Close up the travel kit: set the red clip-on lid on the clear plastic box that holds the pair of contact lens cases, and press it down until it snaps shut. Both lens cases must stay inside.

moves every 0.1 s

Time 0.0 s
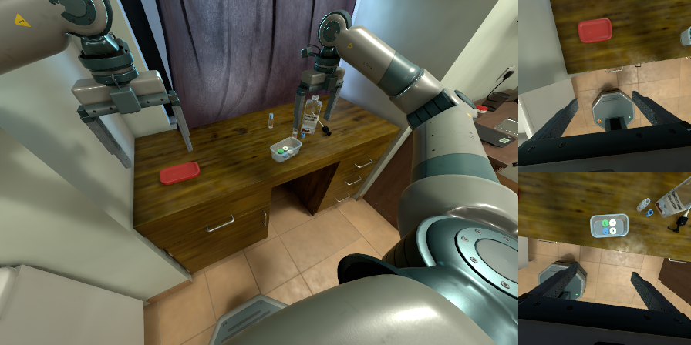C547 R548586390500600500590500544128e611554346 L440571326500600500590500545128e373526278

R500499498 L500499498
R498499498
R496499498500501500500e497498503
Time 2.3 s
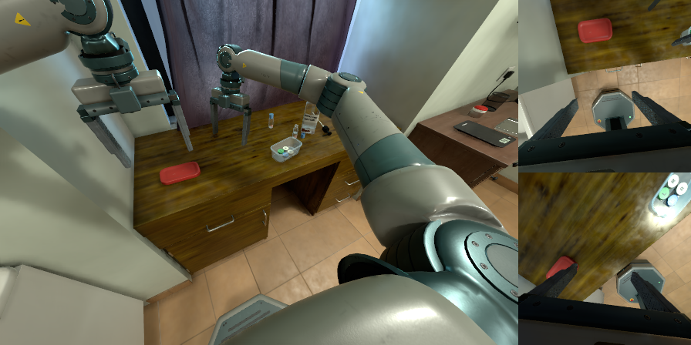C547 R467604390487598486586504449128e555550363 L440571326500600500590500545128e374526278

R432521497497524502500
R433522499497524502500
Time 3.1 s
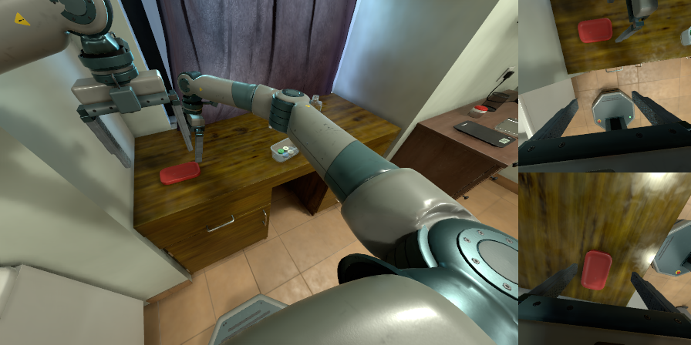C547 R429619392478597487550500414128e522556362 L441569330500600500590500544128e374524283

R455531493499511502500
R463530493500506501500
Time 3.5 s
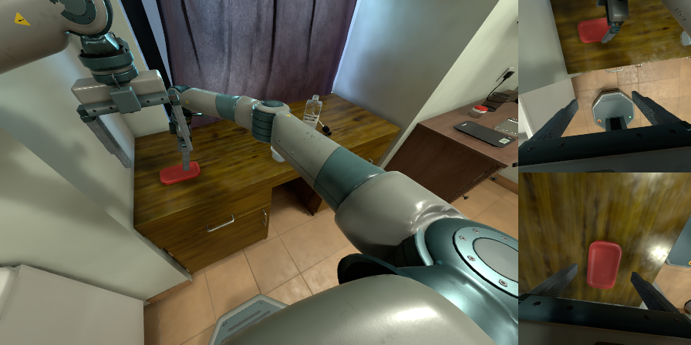C547 R417628390476596487544499410128e509561357 L441569330500600500590500544128e375524283

R485517494
R491511496
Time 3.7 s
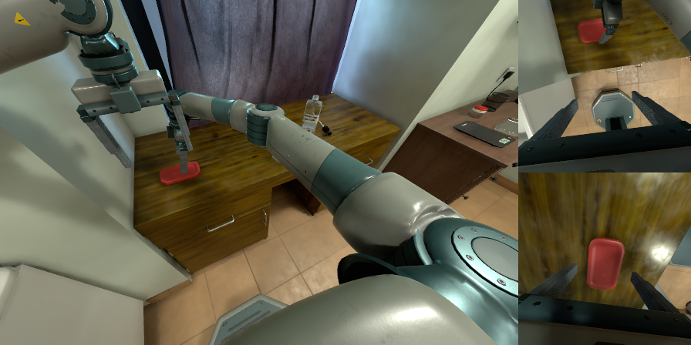C547 R415631389476596487544499410128e506563355 L441569330500600500590500544128e375524283

R496506498
R498503498
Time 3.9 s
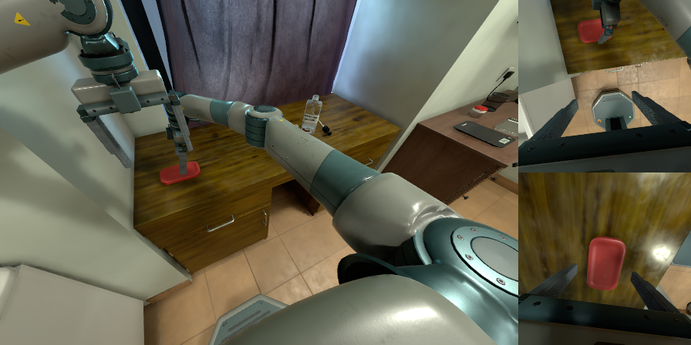C547 R414632389476596488544499410128e504563354 L441569330500600500590500544128e375524283

hold
hold
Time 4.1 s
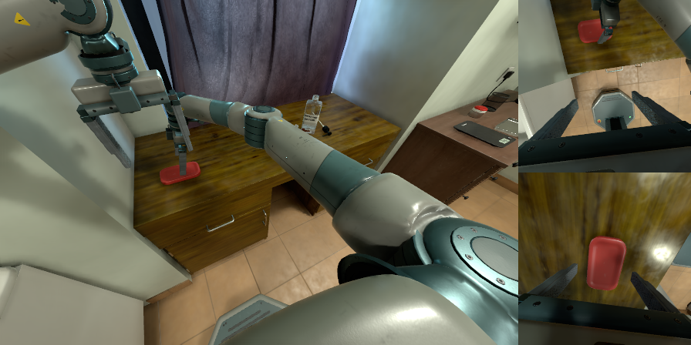C547 R413632389476596488544500410128e504564354 L441569330500600500590500544128e374524283

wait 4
R503498498
hold
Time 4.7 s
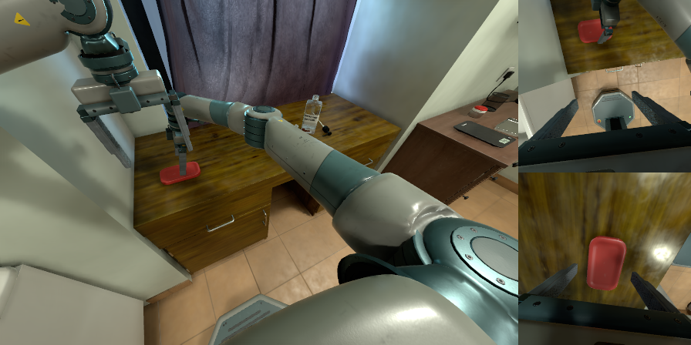C547 R413632389476596488544500410128e504564354 L441569330500600500590500544128e374524283

hold
R502498498
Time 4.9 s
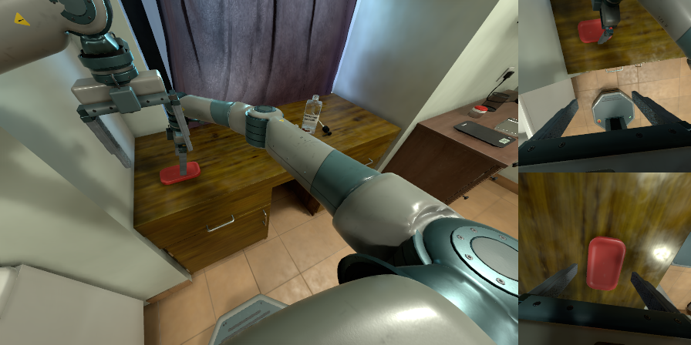C547 R414632389476596488544500410128e505564355 L441569330500600500590500544128e374524283

hold
hold
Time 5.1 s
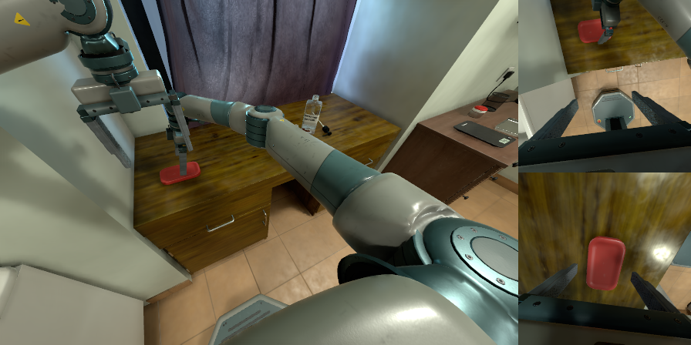C547 R414632389476596488544500410128e505564355 L441569330500600500590500544128e374524283

hold
R501500499
R500502499500500500497
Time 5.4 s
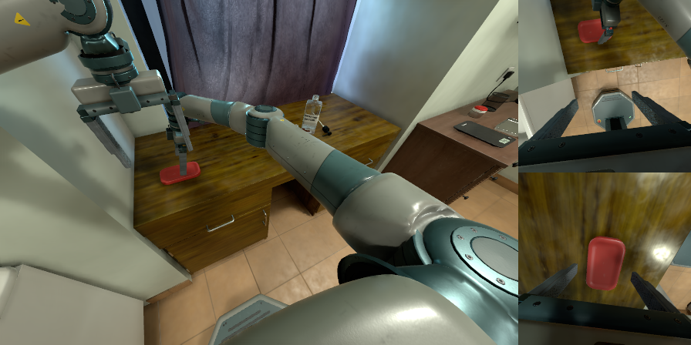C547 R414632389476596488544500410128e505564355 L441569330500600500590500544128e374524283

R499507498
R497511497500500500497
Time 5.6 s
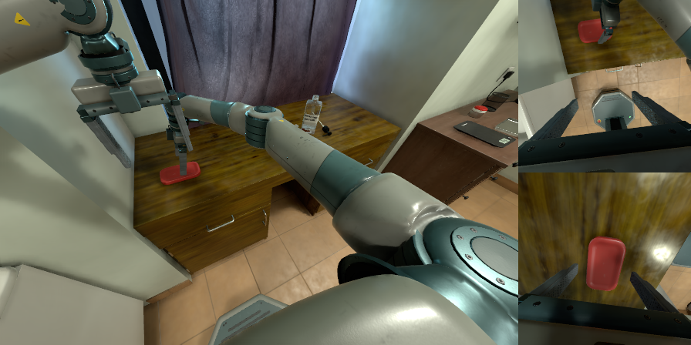C547 R414633389476596488544499410125e504564354 L441569330500600500590500544128e374524283

R496516496
R495520496500500500497
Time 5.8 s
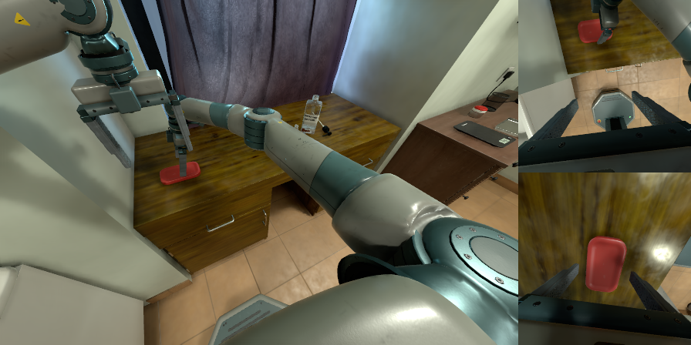C547 R413635388476596488544499410122e503565354 L441569330500600500590500544128e374524283

R495522496
R495522496
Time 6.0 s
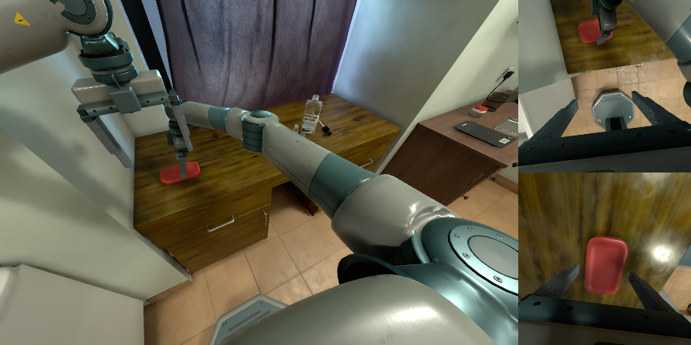C547 R412639388476596487544499410119e502567353 L441569330500600500590500544128e374524283

R496521496
R497518497
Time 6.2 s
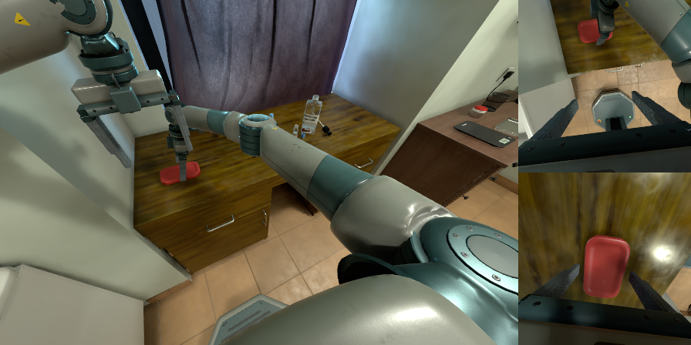C547 R411642387476596487544499410119e500569351 L441569330500600500590500544128e374524283

R498513498
R499508498501500501497
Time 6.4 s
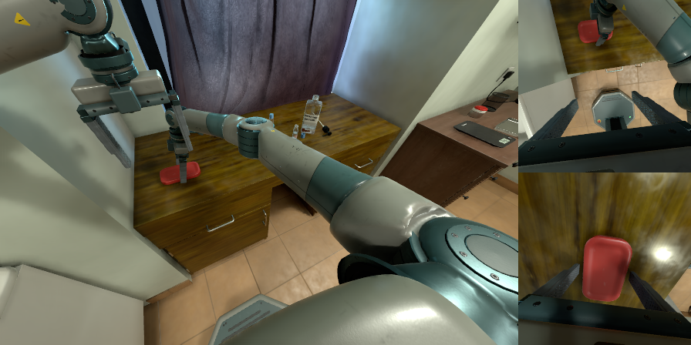C547 R411645387476596487544499410119e499570350 L441569330500600500590500544128e375524283

R500504498
hold
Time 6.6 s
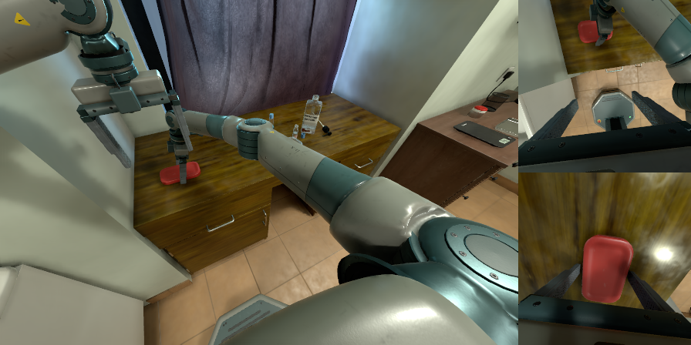C547 R410646387476596488544500410116e499571350 L441569330500600500590500544128e375524283

hold
R501499498500500500460
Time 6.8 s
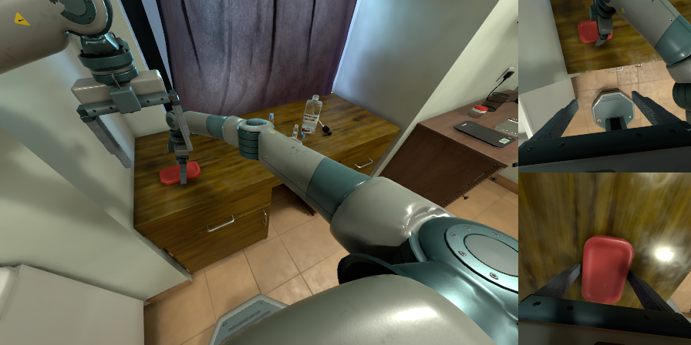C547 R410646387475596488544500410116e499571350 L441569330500600500590500544128e374524283

R501499498500500500460
R501499499500500500490
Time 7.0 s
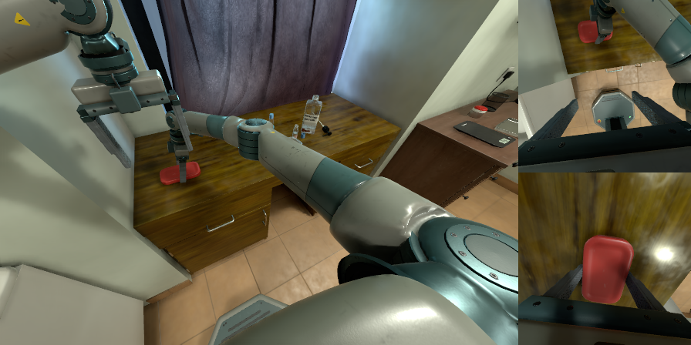C547 R410646387476596488544500410097e499571350 L441569330500600500590500544128e374524283

R501499499500500500490
R501499499500500500490
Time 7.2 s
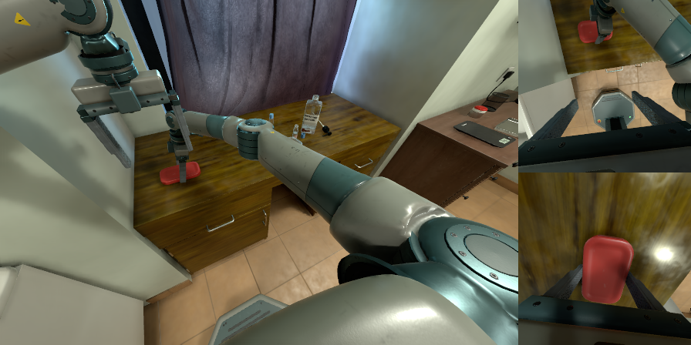C547 R410646387476596488544500410097e499571350 L441569330500600500590500544128e374524283

hold
hold
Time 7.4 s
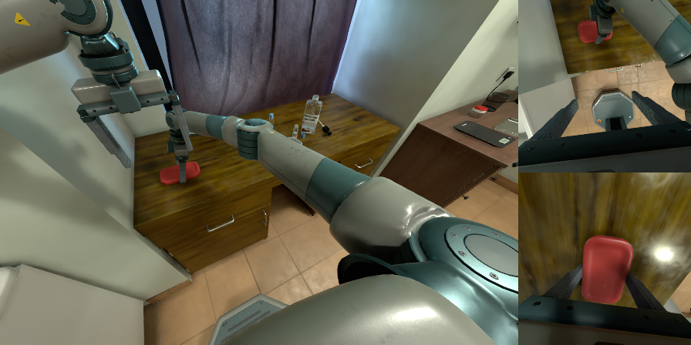C547 R410646387476596488544500410097e499571350 L441569330500600500590500544128e374524283

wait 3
R502497498
R502494498
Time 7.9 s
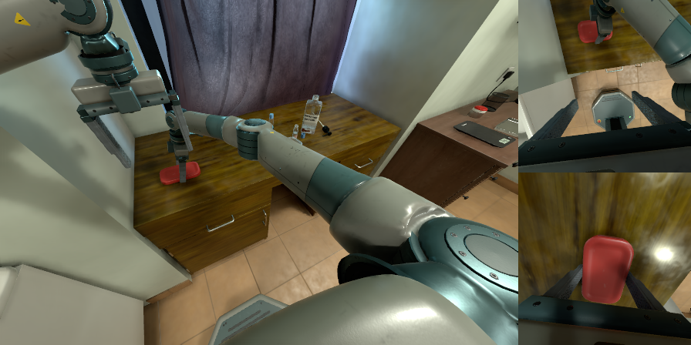C547 R410646387476596488544500410097e499571350 L441569330500600500590500544128e374524283

R503488499
R505482500
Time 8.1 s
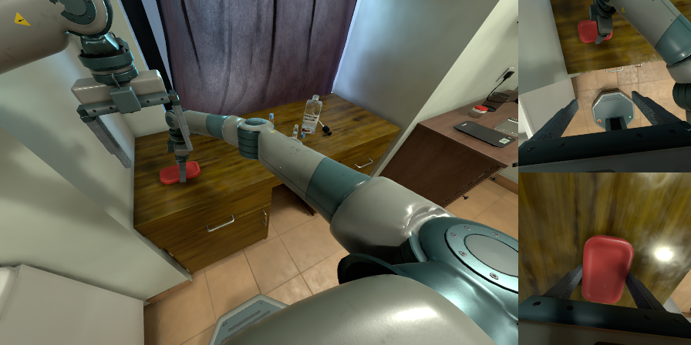C547 R410645387476596488544500410097e499570350 L441569330500600500590500544128e375524283

R508476500500499500500
R513472502
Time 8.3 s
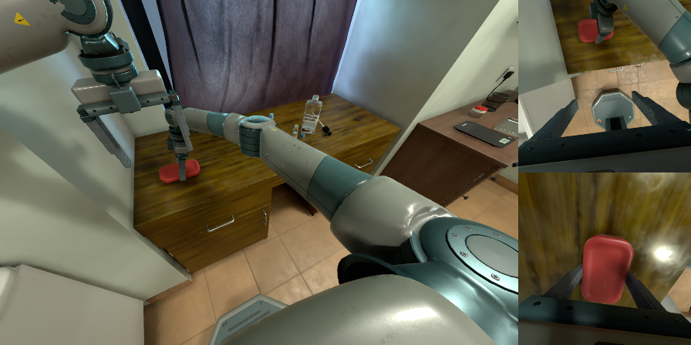C547 R411642387476596488544500410097e501569352 L441569330500600500590500544128e375524283

R520467504500498500500
R527464506500498500500
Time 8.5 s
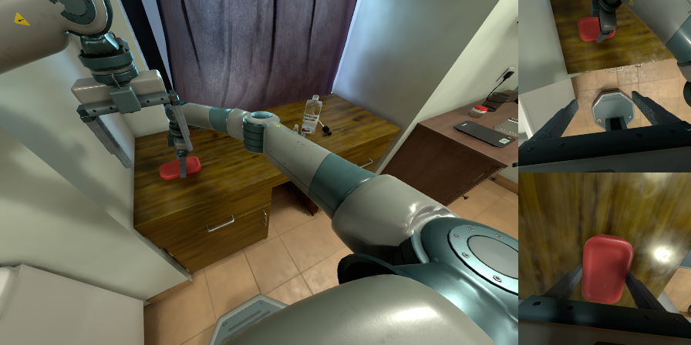C547 R413638388476596488544500410097e504567354 L441569330500600500590500544128e375524283

R536463508500497499500
R543463510
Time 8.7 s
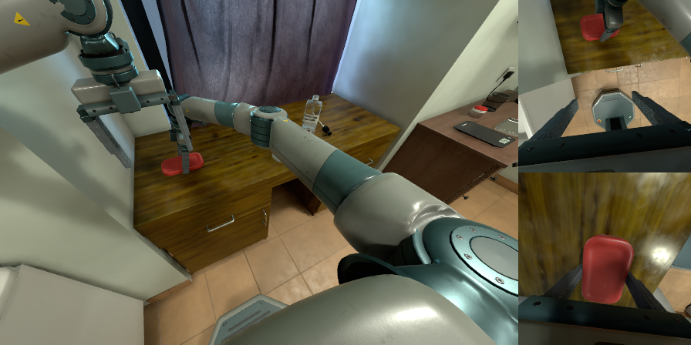C547 R418632389476596488546500411097e510564357 L441569330500600500590500544128e375524283

R550466511500497499500
R554469513
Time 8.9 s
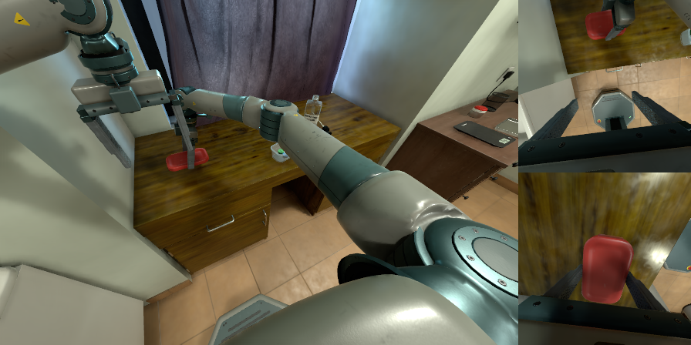C547 R425627391477597488547500412097e517561360 L441569330500600500590500544128e374524283

R558472514500497499500
R561476515500497499500
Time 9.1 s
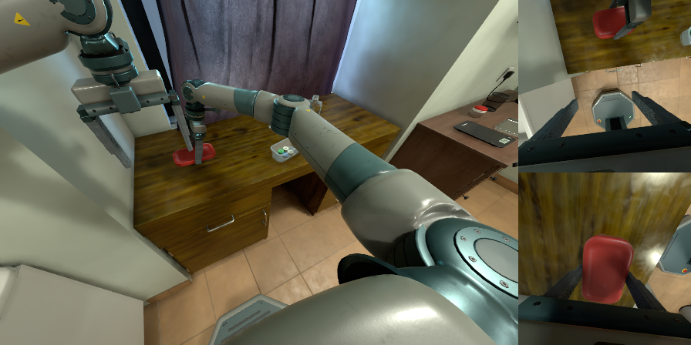C547 R433622393477597488548501412097e525559363 L441569330500600500590500544128e374524283

R562479515500497499500
R563481515500497499500
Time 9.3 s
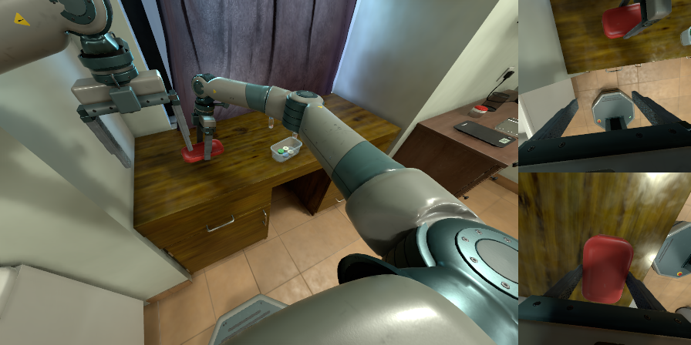C547 R441621392478597488550501413097e533560361 L440571326500600500590500545128e374526278

R563483515500497499500
R564485515500497499500
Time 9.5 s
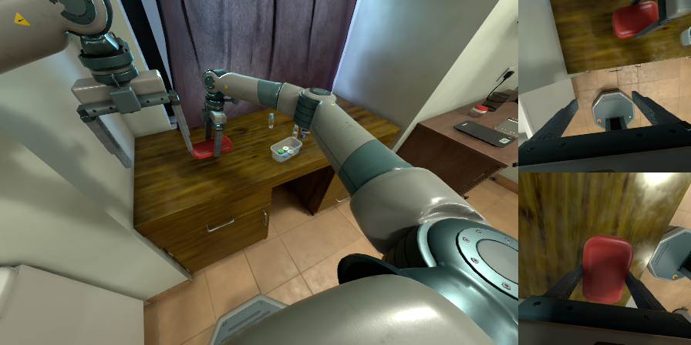C547 R451618394478597488551501414097e541558363 L440571326500600500590500545128e374526278

R564488515500497499500
R565491516
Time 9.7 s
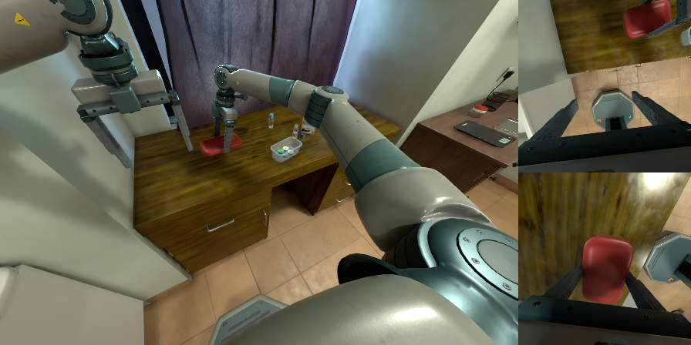C547 R461616397479597487553501415097e549558363 L440571326500600500590500545128e374526278

R565493516500497499500e545494499
R564494516
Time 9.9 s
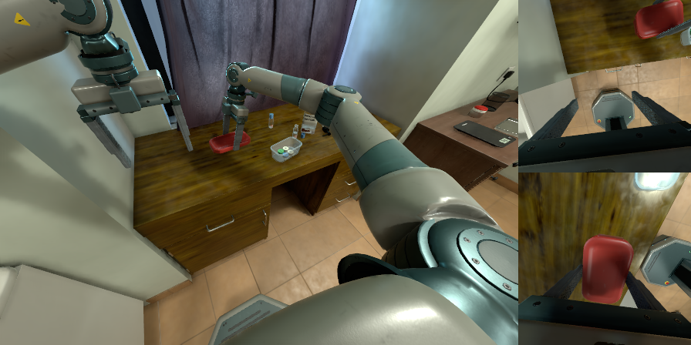C547 R470615400479597487554501416097e557557363 L440571326500600500590500545128e374526278

R564495516500497498500
R564495517500497498500
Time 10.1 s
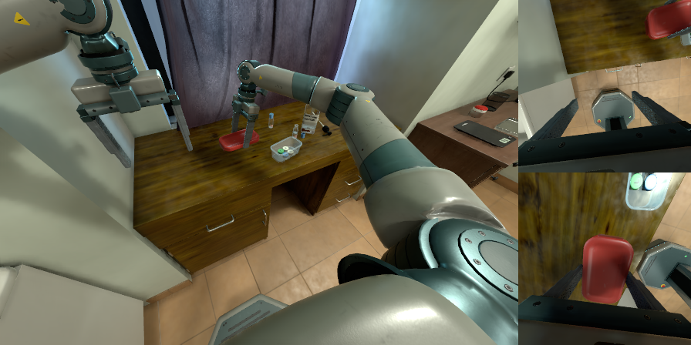C547 R480615402480597487555500416097e564556363 L440571326500600500590500545128e374525278

R564498517
R564502517500497499500
